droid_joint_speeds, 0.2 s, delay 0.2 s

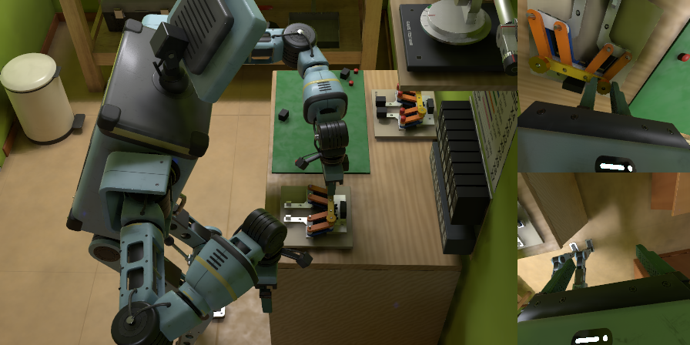R joints 108 87 -69 133 -80 101 -133, 328 -383 222, 0 0 -100, 0 -100 0, 110. L joints 110 15 -98 92 -95 81 86, 476 17 77, 0 0 -100, -14 99 0, 24. Torso joints 428. Base. Camera 417 -1182 1563, -7 64 -76, 100 5 -5

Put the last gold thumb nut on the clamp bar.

[0.00, 0.00, 0.00, 0.00, 0.00, 0.00, 0.00, 0.00, 0.02, 0.00, -0.02, -0.02, 0.02, -0.02, -2.24, 1.00, 0.000, 0.000, 0.000, 0.00]
